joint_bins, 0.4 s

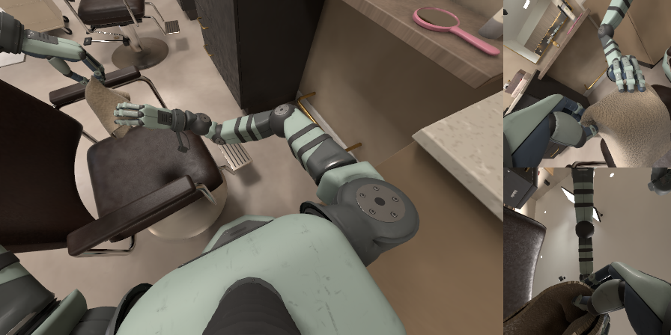R joints 75 12 71 73 -61 -25 -121, 518 147 301, 44 89 9, -50 17 85, 4, tips 14 27 106, 22 43 106, 4 44 106, -12 41 103. L joints 125 19 32 43 -9 -81 -73, 613 170 342, 1 -1 -100, -10 99 -1, 3, tips 13 -35 103, 16 -52 106, 3 -49 105, -10 -44 102. Torso joints 378. Camera 110 -26 631, 39 -19 -90, -43 -90 0

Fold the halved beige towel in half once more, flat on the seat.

164 150 113 180 162 173 126 0 128 129 127 127 127 128 128 127 128 128 127 128 128 128 128 128 128 128 128 0 128 128 128 128 128 128 128 128 128 128 128 128 128
